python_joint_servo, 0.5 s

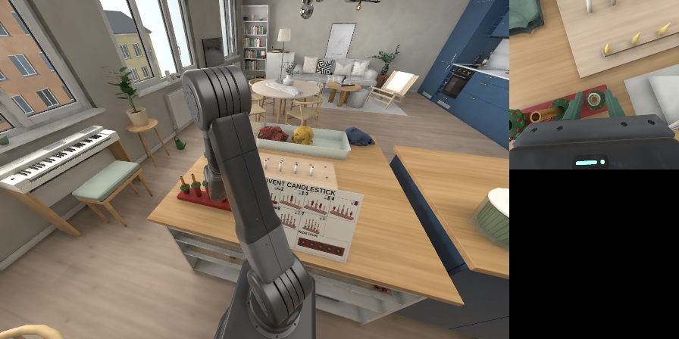R joints -49 38 116 -73 29 -51, 449 260 142, 51 -11 -85, -22 -98 0, 40. Torso joints 544. Base. Head 15 40. Camera -87 24 755, 74 19 -65, 25 -97 0
arm.servo_j([-0.852, 0.668, 2.027, -1.280, 0.503, -0.898])
arm.gripper.move(0.040)
torso.move(0.544)
base.move(0.000, 0.000, 0.000)
head.move(0.256, 0.700)

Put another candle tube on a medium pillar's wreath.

arm.servo_j([-0.762, 0.494, 1.928, -0.907, 0.616, -1.384])
head.move(0.253, 0.700)
